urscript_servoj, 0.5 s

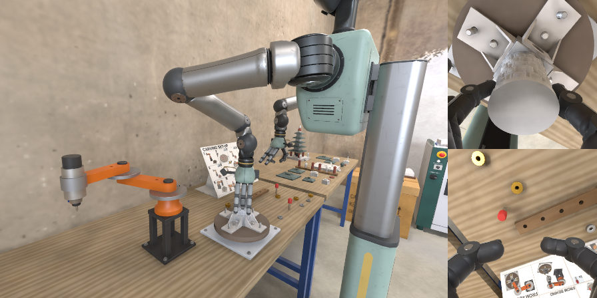R joints 84 64 -105 129 -75 -14 84, 367 -282 204, 0 2 -100, 35 94 2, 34, tips 0 -27 129, 23 101 130, 0 25 131, -23 102 129. L joints 82 31 -120 129 -66 -27 -54, 303 138 134, 0 0 -100, 52 -85 0, 54, tips 0 37 145, 23 -78 145, 0 -34 146, -23 -78 145. Torso joints 880. Base. Camera -128 801 496, 62 -76 -19, -77 -64 4
servoj([1.4714, 1.1109, -1.8348, 2.2516, -1.3018, -0.2499, 1.4657]) # right
rq_move(186) # right
set_thumb([0.000, -0.027, 0.129]) # right
set_index([0.023, 0.101, 0.130]) # right
set_middle([0.000, 0.025, 0.131]) # right
set_ring([-0.023, 0.102, 0.129]) # right
servoj([1.4249, 0.5335, -2.1024, 2.2456, -1.1533, -0.4711, -0.9476]) # left
rq_move(147) # left
set_thumb([0.000, 0.037, 0.145]) # left
set_index([0.023, -0.078, 0.145]) # left
set_middle([0.000, -0.034, 0.146]) # left
set_ring([-0.023, -0.078, 0.145]) # left
set_torso([0.880])
set_base([0.000, 0.000, 0.0000])

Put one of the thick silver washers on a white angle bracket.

servoj([1.3195, 0.8452, -1.9321, 2.3162, -1.2103, -0.4731, 1.2303]) # right
rq_move(185) # right
set_index([0.023, 0.103, 0.129]) # right
servoj([1.4969, 0.5508, -2.0645, 2.3260, -1.2103, -0.4068, -0.8772]) # left
rq_move(104) # left
set_thumb([0.000, 0.047, 0.145]) # left
set_index([0.023, -0.100, 0.132]) # left
set_middle([0.000, -0.044, 0.146]) # left
set_ring([-0.023, -0.100, 0.132]) # left
set_base([0.000, 0.000, -0.0002])
